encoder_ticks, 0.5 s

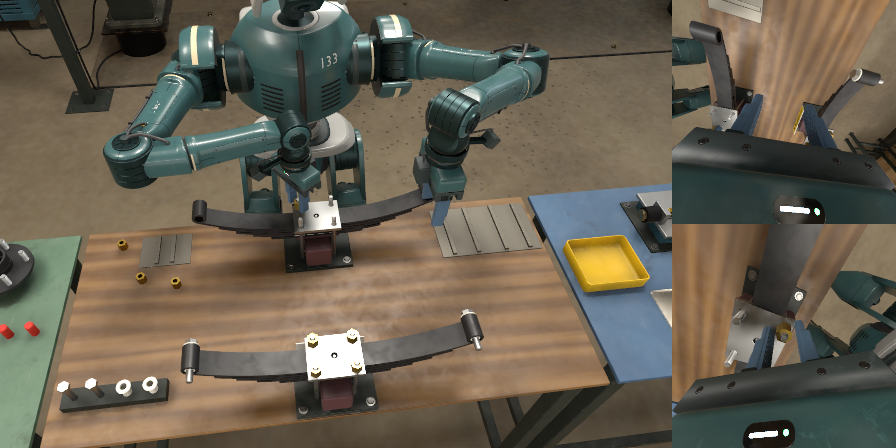R joints 92 22 -90 126 -88 89 -21, 291 -29 144, 0 0 -100, -81 -58 0, 30. L joints 113 41 -91 88 -73 104 -40, 481 209 312, 0 0 -100, 100 1 0, 57. Torso joints 418. Base. Camera 1069 -47 1004, -63 9 -77, 12 99 1
3099,2295,1020,3482,1046,3062,1806,30,3336,2512,1009,3051,1222,3234,1594,57,418,0,0,2048

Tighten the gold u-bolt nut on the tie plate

3090,2297,1026,3481,1042,3066,1037,30,3335,2512,1008,3051,1221,3233,1594,57,419,0,0,2048
